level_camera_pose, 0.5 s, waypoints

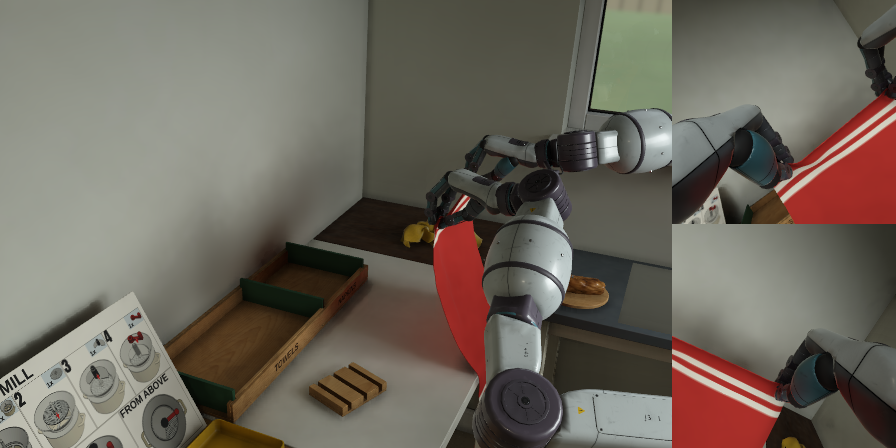R 331 625 1672, -53 80 30, -69 -61 40, 0, tips 21 47 154, 30 63 155, 5 64 155. L 227 624 1448, -49 79 36, 63 61 -48, 0, tips 20 -45 154, 30 -61 154, 6 -61 155. Base. Camera 1803, 1 41 91, 100 -1 0
R583656668447580530431439540000t500500500i500500500m500500500 L557656612451579536563561452000t500500500i500500500m500500500 B500500500

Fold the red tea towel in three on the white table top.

R573669673t501520493i499488495m501494497 L547668616452580536563561452000t503483495i499510496m500505497
